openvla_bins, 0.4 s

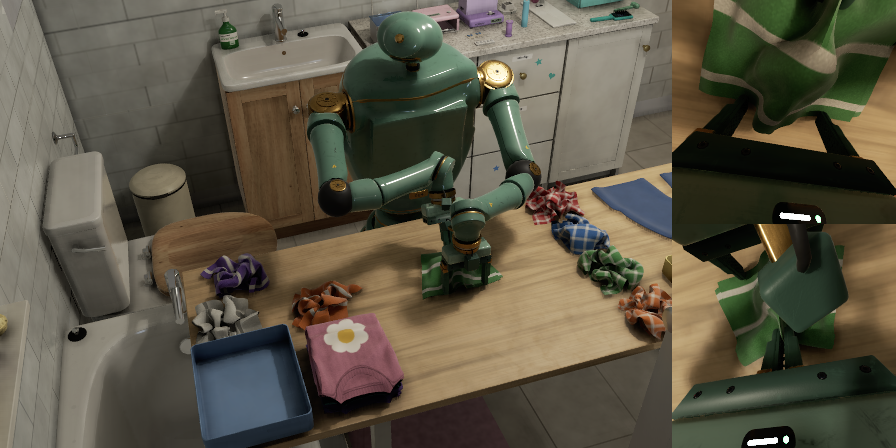R 299 59 1824, 17 96 22, -97 20 -15, 4. L 327 152 1756, 8 81 57, 96 -21 16, 95. Base. Camera 1243, -7 -78 -62

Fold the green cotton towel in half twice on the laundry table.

128 128 128 128 128 128 11 128 131 131 128 128 128 219 128 128 128
